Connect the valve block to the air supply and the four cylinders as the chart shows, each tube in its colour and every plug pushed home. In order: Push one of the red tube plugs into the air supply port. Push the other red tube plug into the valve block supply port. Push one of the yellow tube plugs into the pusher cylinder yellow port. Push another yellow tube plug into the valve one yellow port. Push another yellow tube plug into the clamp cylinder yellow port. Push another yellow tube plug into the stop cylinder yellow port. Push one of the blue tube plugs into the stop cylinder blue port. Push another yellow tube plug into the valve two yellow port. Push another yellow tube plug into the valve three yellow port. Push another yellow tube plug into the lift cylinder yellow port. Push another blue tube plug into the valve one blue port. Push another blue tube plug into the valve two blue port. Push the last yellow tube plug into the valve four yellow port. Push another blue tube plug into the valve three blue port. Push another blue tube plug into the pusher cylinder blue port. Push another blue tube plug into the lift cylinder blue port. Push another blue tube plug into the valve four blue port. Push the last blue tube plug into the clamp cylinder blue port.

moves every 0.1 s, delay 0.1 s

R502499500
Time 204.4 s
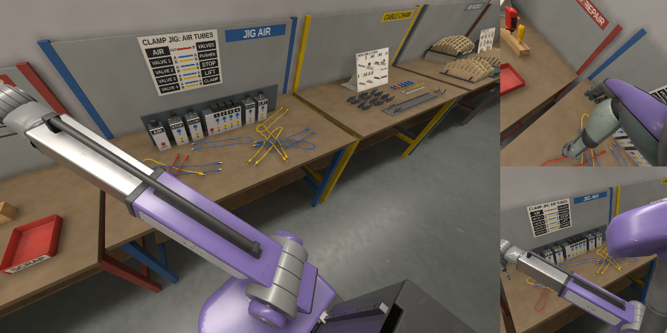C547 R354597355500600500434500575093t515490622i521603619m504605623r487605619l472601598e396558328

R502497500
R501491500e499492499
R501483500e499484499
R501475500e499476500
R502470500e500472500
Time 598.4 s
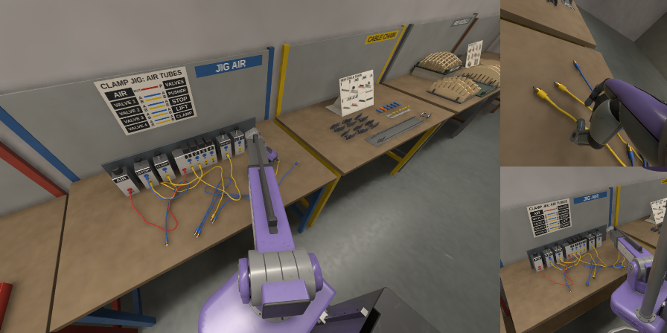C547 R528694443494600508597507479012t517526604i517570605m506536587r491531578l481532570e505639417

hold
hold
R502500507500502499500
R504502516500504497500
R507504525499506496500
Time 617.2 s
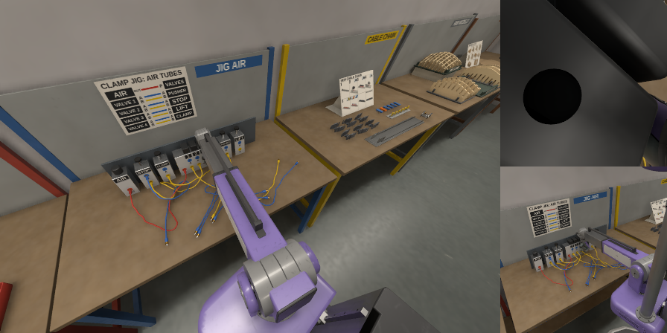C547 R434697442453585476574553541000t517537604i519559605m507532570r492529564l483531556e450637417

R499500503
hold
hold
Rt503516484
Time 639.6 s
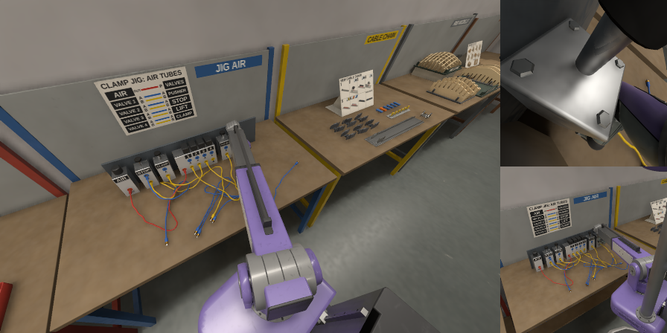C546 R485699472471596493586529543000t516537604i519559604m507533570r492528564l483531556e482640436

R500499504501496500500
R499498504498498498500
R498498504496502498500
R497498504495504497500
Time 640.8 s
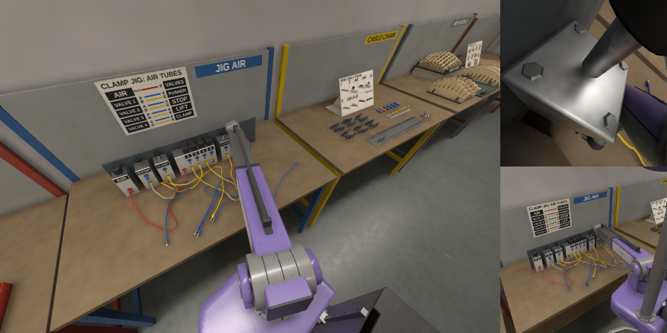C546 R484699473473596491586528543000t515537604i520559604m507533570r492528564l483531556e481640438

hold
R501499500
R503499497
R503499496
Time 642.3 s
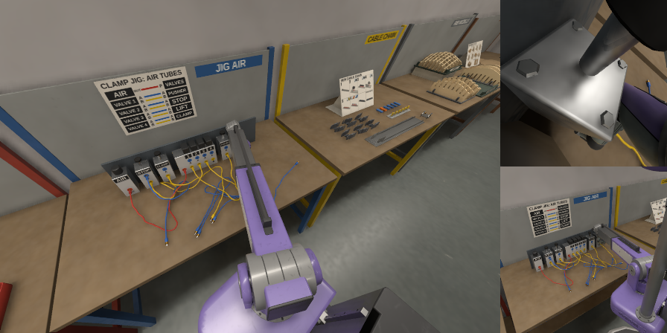C547 R485699471473596491586529543000t517536605i519560605m507533570r492528564l483531556e482639436

Rt500499500r500500499
Rt500499500i500501500r500500499
Rt499496499i499504501
Rt499492500i498509501m500502505r500501505l500500502
Rt500490500i499509501m500501510l500500508
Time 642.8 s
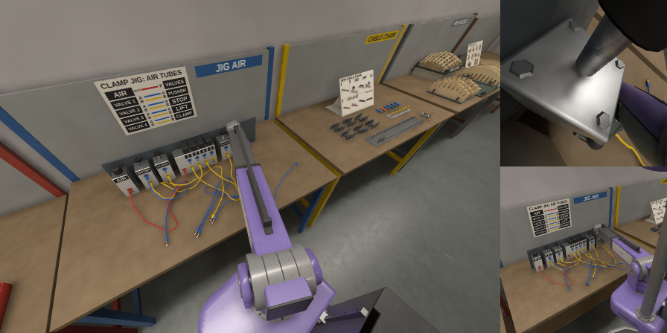C547 R486699471473596491586529543000t517532604i518562605m507533570r492528565l483531557e482639436

Rt500495500i499505500m500500510l500500506
Rm499502509r499502508l499501509
Rt500501499m499503508l499501505
Rm500501503r499502506l500501505
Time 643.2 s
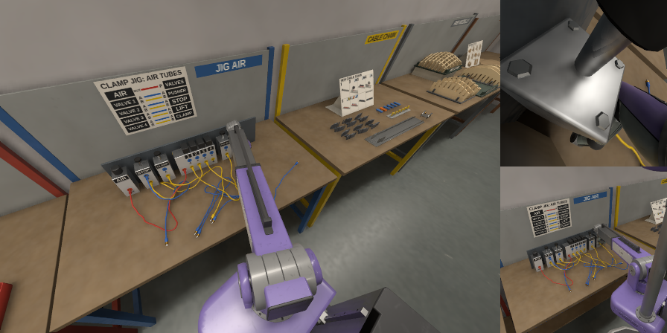C547 R486699471473596491586529543011t517526604i517569605m507534581r492530573l482531565e482639436

R500498499m500501503
R500495498m500501502r500500502l500501504
R502488497r500500501l500501502
R503479493l500501502
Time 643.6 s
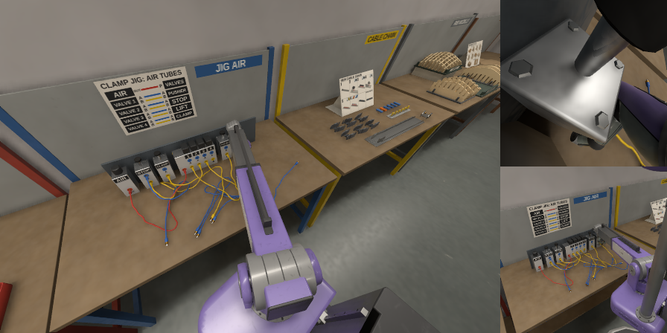C547 R485698471472596491586529543012t517526604i517569605m506536585r491531578l482532569e482638436

R502471484500498500500m500500501
R496467473501494499500
R484468463501487499500
R473472457501482498500
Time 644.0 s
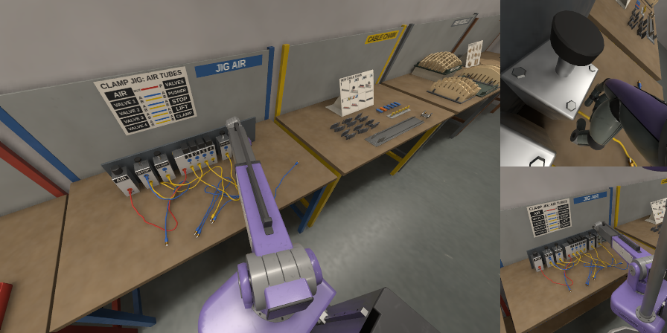C547 R485688464474596490584528547012t517526604i517569605m506536587r491531578l482533570e482629426

R467475455501480498500
R465477456502479498500
R465477457502479499500
R466478458501479499500
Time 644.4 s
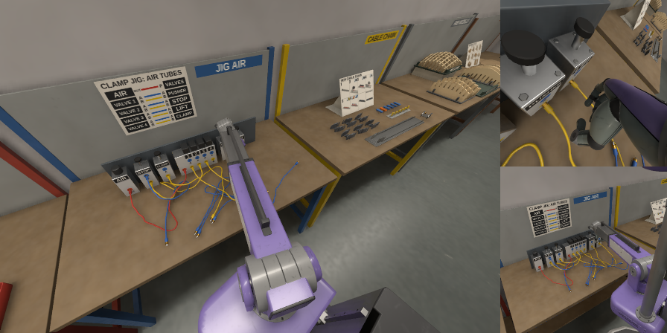C547 R473678448479597487569524568012t517526604i517569605m506536587r491531578l482533570e473622407

R465477456501479499500
R464478454502479499500
R463482453502478499500
R462488454502478500500
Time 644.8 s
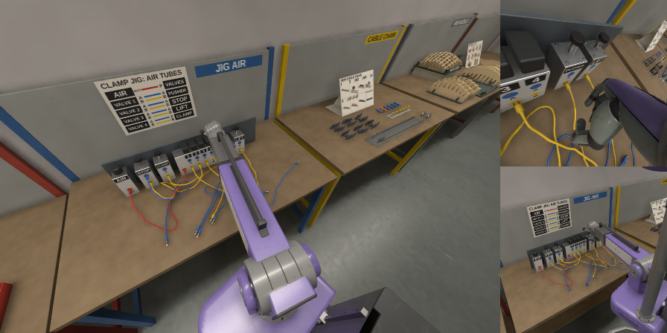C547 R460670431485598484549521585012t517526604i517569605m506536587r491531578l482533570e466616388

R461496456502478500500
R460503456502478500500
R461509455502478500500
R464511456502479501500
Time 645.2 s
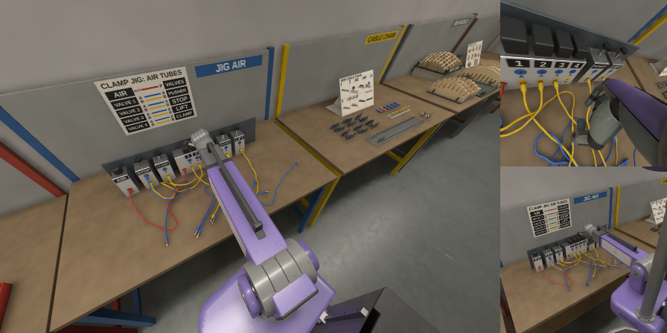C547 R445669415491598484523518596012t517526604i517569605m506536587r491531578l482533570e459616372

R468511461502481501500
R474509468501484501500
R480507476501488501500
R487504483500492501500
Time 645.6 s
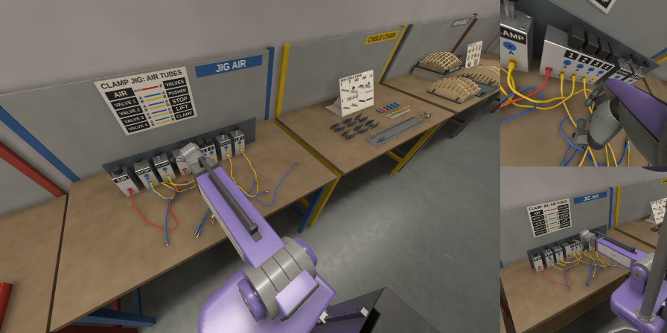C547 R434673401495599485500515599012t517526604i517569605m506536587r491531578l482533570e455620360

R494502491
hold
R501500500500500500500
hold
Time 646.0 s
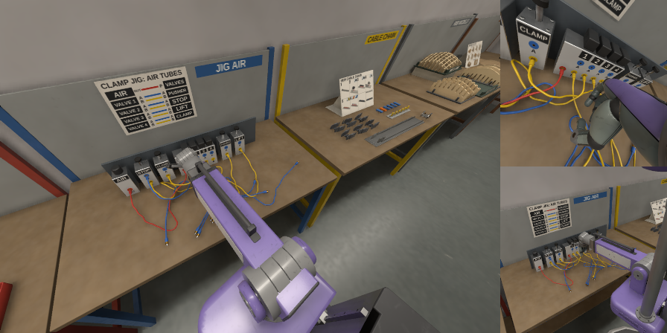C547 R428677394495599485494515599012t517526604i517569605m506536587r491531578l482533570e451623355

hold
R501499500
B500496500
B498488500
B495477500
B492467501
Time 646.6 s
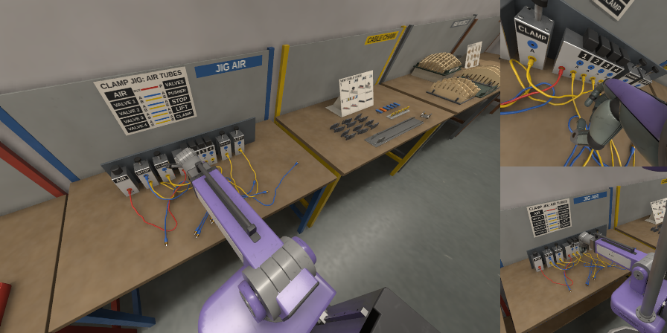C546 R433674399496599485495515599012t517526604i517569605m506536587r491531578l482533570e458620360

B491457501
B489449500
B488442500
B486437501
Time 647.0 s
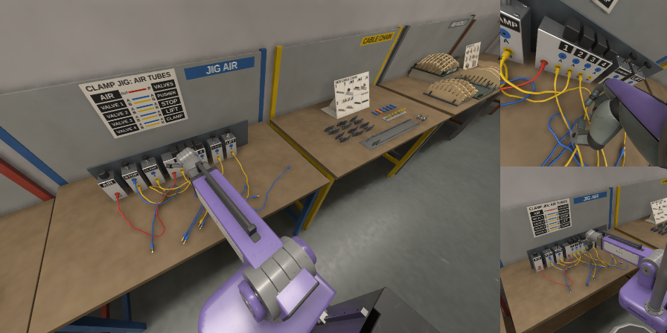C546 R433674403495599485496515599012t517526604i517569605m506536587r491531578l482533570e459620364

B486432501
B485429501
B485429500
B485431500
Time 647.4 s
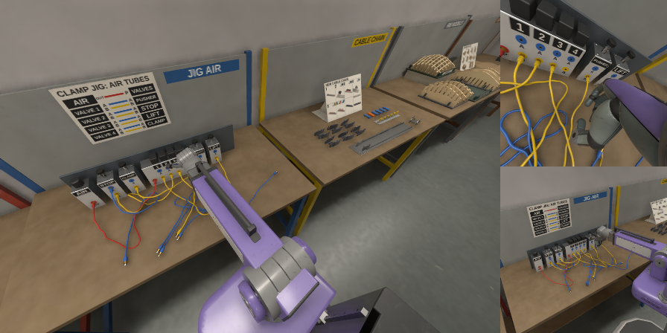C546 R442671404495599485494515599012t517526604i517569605m506536587r491531578l482533570e469617366

B486434500
B487439501
B488445501
B490452501
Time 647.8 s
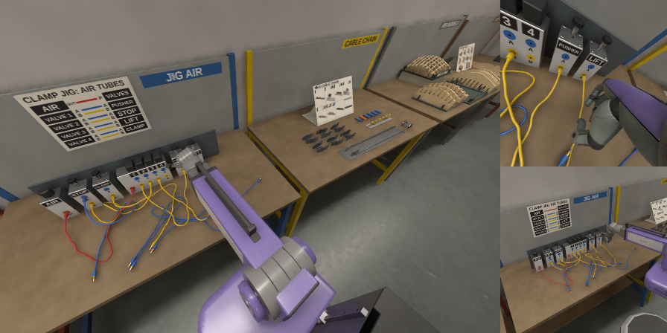C548 R438678396495599485495515599012t517526604i517569605m506536587r491531578l482533570e463624358

B492461500
B494472500
B496483500
hold
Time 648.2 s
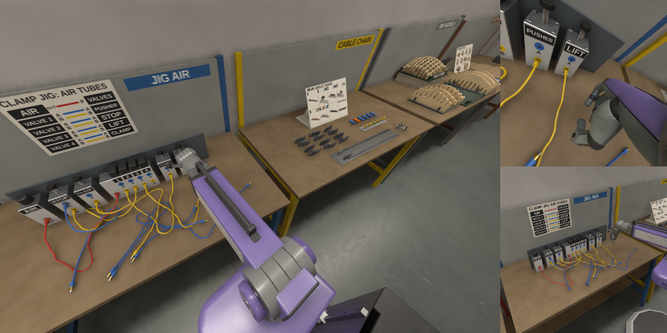C548 R432679394495599485493515599012t517526604i517569605m506536587r491531578l482533570e456625355

hold
hold
hold
hold
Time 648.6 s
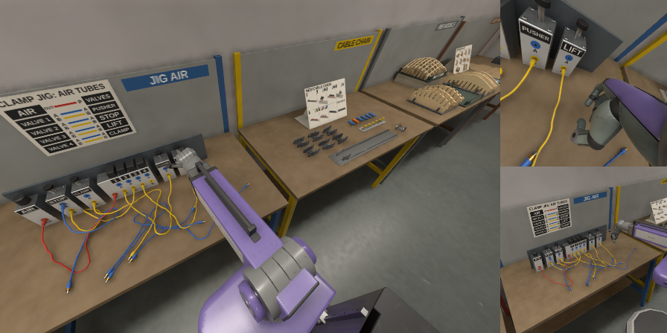C546 R430674398495599485495515599012t517526604i517569605m506536587r491531578l482533570e453620358

R494502492501496500500
R485505484501492500500
R474508475502486501500
R465510471502483501500
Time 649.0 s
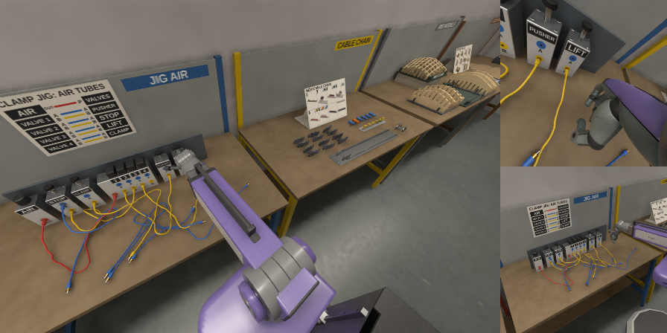C546 R426675394496599486489514598012t517526604i517569605m506536587r491531578l482533570e450622354

R460511467502480501500
R457512464502479501500
R457513460502479502500
R459514457502479502500
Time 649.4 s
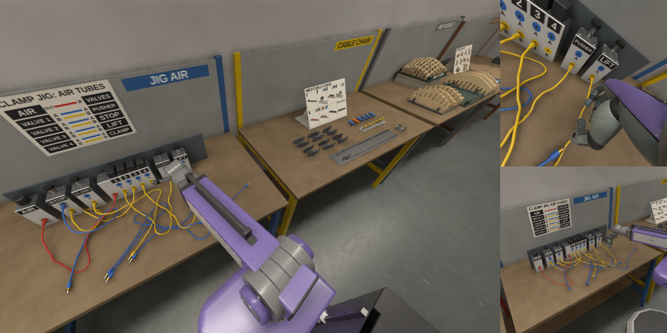C546 R411680382499599488465511593012t517526604i517569605m506536587r491531578l482533570e442626345

R461514455502479503500
R464513454501479503500
R465512453501479503500
R465512452501479502500
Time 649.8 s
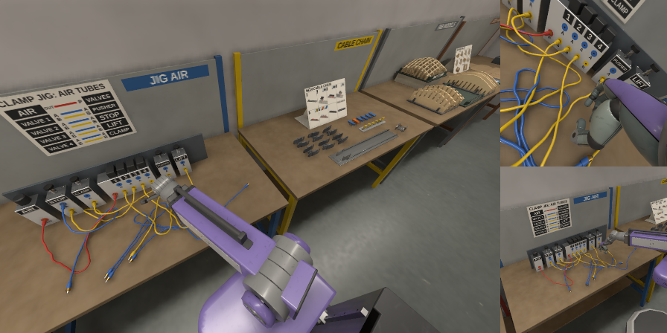C546 R397685366500600491441507580012t517526604i517569605m506536587r491531578l482533570e436631334

R465513452501479503500
R467512451501479503500
R472512449501479503500
R478511447500479503500
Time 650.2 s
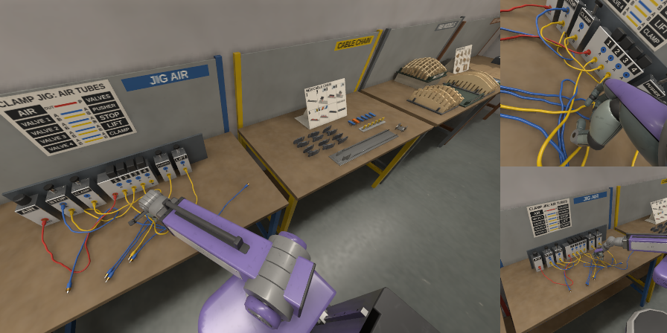C546 R383690348500600493421504562012t517526604i517569605m506536587r491531578l482533570e429636324

R482511451500481503500
R486510457500483503500
R490508467500487502500
R493506475499490502500
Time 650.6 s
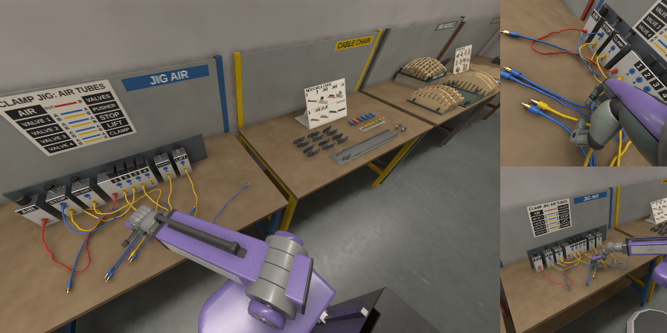C548 R378699325498600495408501540012t517526604i517569605m506536587r491531578l482533570e429644310

R497504486
hold
hold
hold
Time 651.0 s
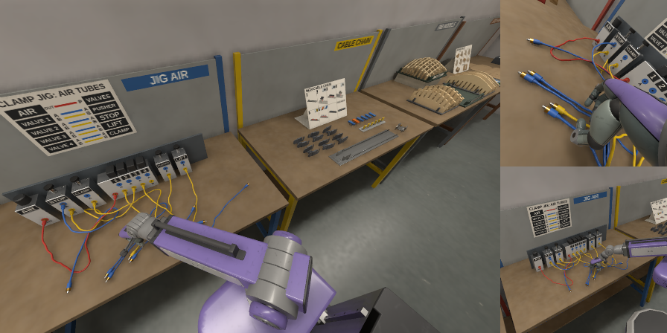C548 R377701320498600494406500534012t517526604i517569605m506536587r491531578l482533570e429645309

R501499500
hold
hold
R502499501
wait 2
